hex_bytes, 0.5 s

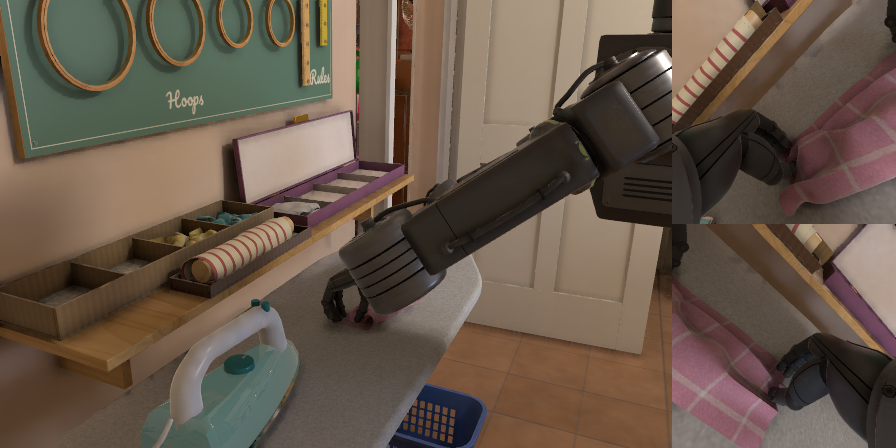R 129 473 1113, 0 100 0, -85 0 53, 22, tips 13 22 104, 18 58 106, 3 56 105, -11 57 102, -24 59 92. L 23 474 949, 0 100 1, 85 0 -53, 19, tips 13 -24 104, 18 -56 105, 3 -56 105, -11 -56 102, -23 -58 92. Base. Camera 1366, 0 30 95, 100 0 0

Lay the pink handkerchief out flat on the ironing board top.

7FC7AE7FB8008008006B17FE78F7FA80085C7FA7FE8668017FF85A8017FF85A8018008577FA8008008007868018997FC8007A77FF8007B37FE7FF7AC8007FF7AD801800800800
